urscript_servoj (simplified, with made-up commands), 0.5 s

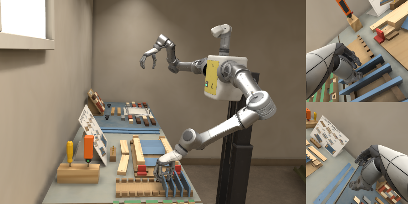R joints 40 77 -2 139 83 -96 50, 503 -322 1366, 0 0 -100, 98 21 0, 62, tips 12 12 134, 25 90 136, 6 89 136, -11 90 131. L joints 3 75 -45 100 25 -24 57, 503 536 897, 0 0 -100, -100 1 0, 20, tips 16 -33 134, 25 -68 136, 7 -69 136, -11 -43 71. Torso joints 905. Base. Camera 748 1664 1475, -14 -97 -18, -99 14 6
right: servoj([0.6994, 1.3371, -0.0317, 2.4221, 1.4458, -1.6840, 0.8785])
right: rq_move(104)
right: set_thumb([0.012, 0.012, 0.134])
right: set_index([0.025, 0.090, 0.136])
right: set_middle([0.006, 0.089, 0.136])
right: set_ring([-0.011, 0.090, 0.131])
left: servoj([0.0477, 1.3172, -0.7782, 1.7409, 0.4282, -0.4180, 0.9985])
left: rq_move(207)
left: set_thumb([0.016, -0.033, 0.134])
left: set_index([0.025, -0.068, 0.136])
left: set_middle([0.007, -0.069, 0.136])
left: set_ring([-0.011, -0.043, 0.071])
set_torso([0.905])
set_base([0.000, 0.000, 0.0000])

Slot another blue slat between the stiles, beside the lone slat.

right: rq_move(103)
left: servoj([0.0466, 1.3016, -0.7781, 1.7257, 0.4193, -0.4144, 0.9945])
left: set_middle([0.007, -0.068, 0.136])
left: set_ring([-0.011, -0.044, 0.070])
set_base([0.000, 0.000, -0.0003])
